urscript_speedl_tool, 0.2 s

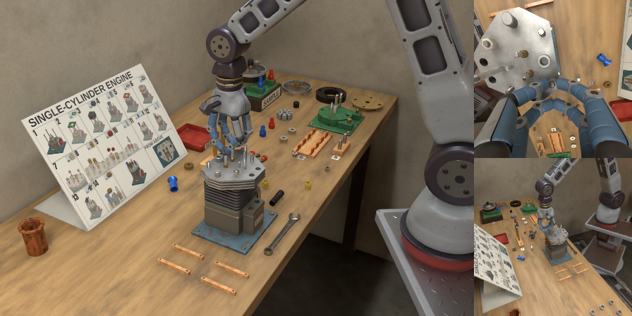R -16 574 1009, 0 100 0, -77 0 63, 6, tips 19 -12 145, 18 11 145, -18 5 143, -18 -4 143. Base. Camera 761, 0 52 86, 100 0 0

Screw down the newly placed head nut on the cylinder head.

speedl(in_tool([0.003, 0.005, 0.002, -0.02, 0.03, -0.21]), a=5)
rq_move(255)
set_thumb([-0.001, -0.099, 0.055])
set_index([0.000, 0.135, 0.090])
set_middle([0.000, 0.110, 0.075])
set_ring([0.000, -0.110, 0.075])
set_base([0.000, 0.000, 0.00])
